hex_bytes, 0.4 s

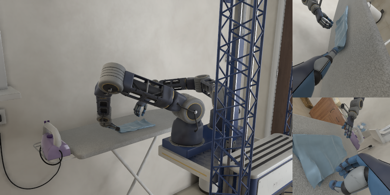R -40 572 1753, -19 98 -5, -69 -17 -70, 23, tips 12 22 105, 18 57 106, 4 57 106, -10 58 102. L -221 596 1448, -25 96 16, -23 10 -97, 25, tips 47 -87 62, 22 -120 82, 4 -129 85, -15 -121 82. Camera 1498, 0 25 97, 100 0 0

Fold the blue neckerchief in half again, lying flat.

85079E7E59EA7B0A1DE327FF87B7E48007B07F18007C97F27FF7C8800800800800800800800B21800800800800800800800800800800800800
